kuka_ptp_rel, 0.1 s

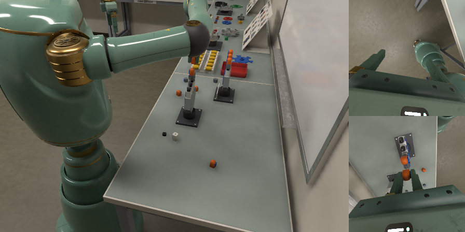R joints 99 12 -89 77 -124 113 158, 513 -27 273, 1 0 -100, -77 63 -1, 21. L joints -33 80 58 128 151 -142 87, 293 438 304, 0 0 -100, 0 -100 0, 110. Torso joints 367. Base. Camera 45 -850 711, 33 72 -61, 91 -42 0

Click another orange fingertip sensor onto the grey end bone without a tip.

R: PTP_REL {A1 -0.48, A2 0.02, A3 -0.07, A4 0.18, A5 -0.23, A6 -0.37, A7 0.34}
R: GRIP(0.3)
L: PTP_REL {A1 0.01, A2 -0.03, A3 -0.01, A4 -0.04, A5 -0.02, A6 -0.01, A7 -0.05}
